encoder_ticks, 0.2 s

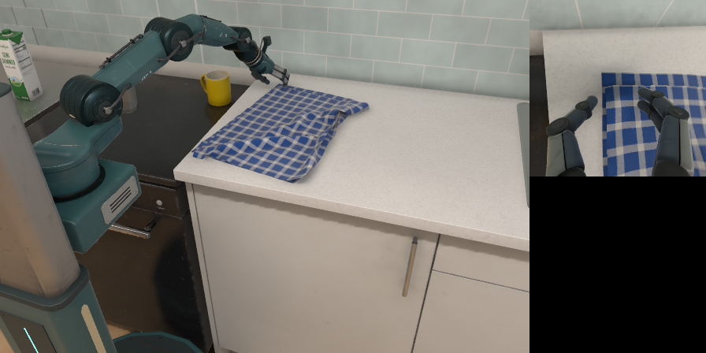R joints -7 27 65 50 -7 25 81, 757 -194 95, 59 -27 -76, -17 -96 20, 51, tips 0 -33 122, 10 32 123, -10 33 123. Torso joints 695. Camera -503 -665 699, 75 31 -58, 36 -93 -4
1969,2351,2784,2614,1969,2338,2975,51,0,-33,122,10,32,123,-10,33,123,695

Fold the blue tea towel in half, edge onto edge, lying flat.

1964,2353,2803,2601,1940,2337,2992,36,0,-21,120,10,23,122,-10,23,122,695
